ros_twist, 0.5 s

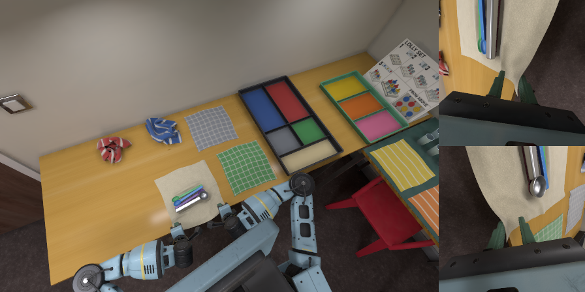R 454 -108 849, 58 1 -81, 81 0 58, 30. L 451 107 850, 59 0 -81, -81 -1 -59, 30. Base. Camera 262 34 1943, 41 -22 -89, -40 -92 4

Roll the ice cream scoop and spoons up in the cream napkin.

right_twist: {linear: {x: -0.016, y: -0.003, z: -0.012}, angular: {x: -0.01, y: 0.00, z: 0.00}}
right_gripper: {position: 0.010}
left_twist: {linear: {x: -0.017, y: 0.000, z: -0.016}, angular: {x: 0.00, y: 0.00, z: 0.00}}
left_gripper: {position: 0.009}
cmd_vel: {linear: {x: 0.000, y: 0.000}, angular: {z: 0.000}}
